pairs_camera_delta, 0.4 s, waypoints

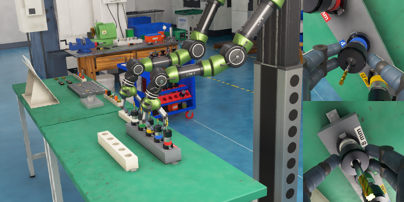R -89 55 2082, 27 91 30, 96 -29 4, 35, tips 0 -27 145, 12 24 147, -12 26 147. L 27 119 1847, 27 93 24, -95 21 25, 35, tips 0 26 145, 12 -25 147, -12 -26 147. Base. Camera 781, -6 -95 -29

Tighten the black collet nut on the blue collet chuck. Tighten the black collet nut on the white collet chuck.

R: position x=+1 y=+0 z=+2 rotation rx=+3.2 ry=+45.1 rz=+13.7 grip=-16 thumb thumb_x=+0 thumb_y=+4 thumb_z=-1 index index_x=+0 index_y=-2 index_z=-1 middle middle_x=+0 middle_y=-3 middle_z=-1 | L: position x=+1 y=+1 z=+2 rotation rx=+3.2 ry=+45.0 rz=+13.4 grip=-16 thumb thumb_x=+0 thumb_y=-4 thumb_z=-1 index index_x=+0 index_y=+3 index_z=-1 middle middle_x=+0 middle_y=+4 middle_z=-1 | base forward=+0 left=+0 turn_left=+0.0
